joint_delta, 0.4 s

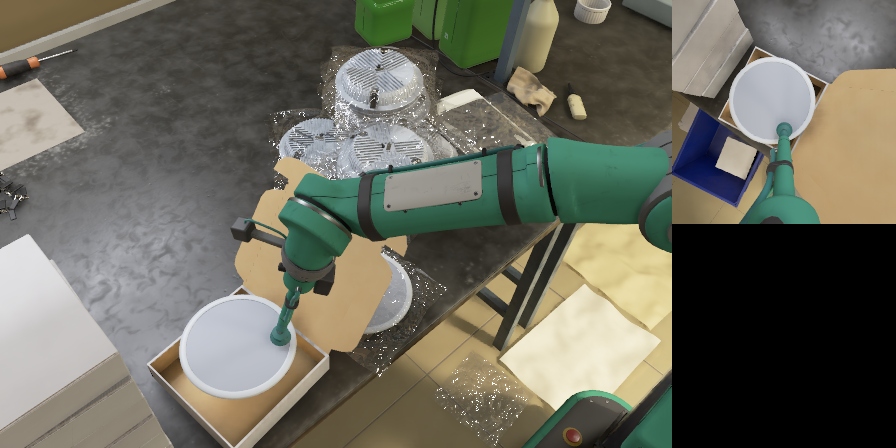R joints 53 35 8 72 -14 61 156, 498 -561 94, 16 -17 -97, -72 -70 0, 0. Torso joints 505. Camera 753 -149 938, -43 -48 -77, -75 66 1

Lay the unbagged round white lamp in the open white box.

R499507505499504487504500
